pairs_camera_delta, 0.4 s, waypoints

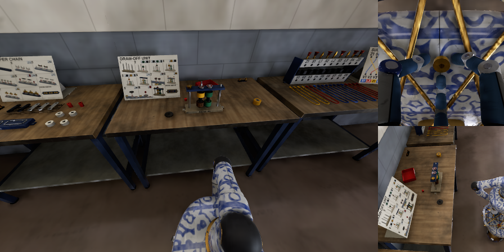R 137 715 829, 0 73 68, 90 30 -32, 40, tips 0 -28 146, 24 14 147, -24 14 147. Base. Camera 1372, 0 -73 -68

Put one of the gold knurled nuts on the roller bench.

position x=+0 y=+4 z=+3 grip=+1 thumb thumb_x=+0 thumb_y=+1 thumb_z=+0 index index_x=-1 index_y=-1 index_z=+0 middle middle_x=+0 middle_y=+0 middle_z=+0 | base forward=+0 left=+0 turn_left=+0.0
